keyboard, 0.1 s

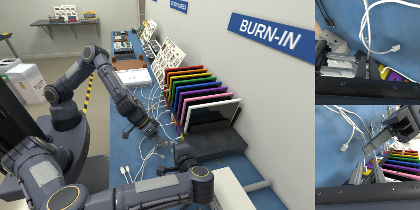R 72 510 345, -20 50 84, -12 -86 49, 24. L 33 528 376, 66 70 -27, -21 52 83, 7. Base. Camera 607, 1 64 77, 100 -1 0

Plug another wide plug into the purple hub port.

R> a1 r3 s5 k1 e2 L> d3 r1 w7 i2 x3
